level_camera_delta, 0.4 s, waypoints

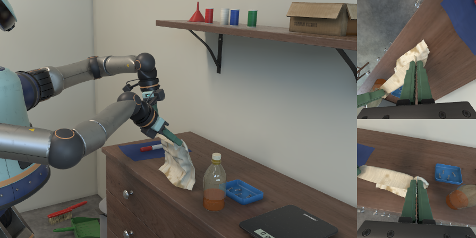R 9 418 1206, 60 63 48, 63 -1 -77, 2. L -58 419 1332, 20 98 -5, 17 1 99, 3. Camera 581, 1 28 96, 100 -3 0

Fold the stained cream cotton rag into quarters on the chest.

R472461484498503503501 L474460484500502501503
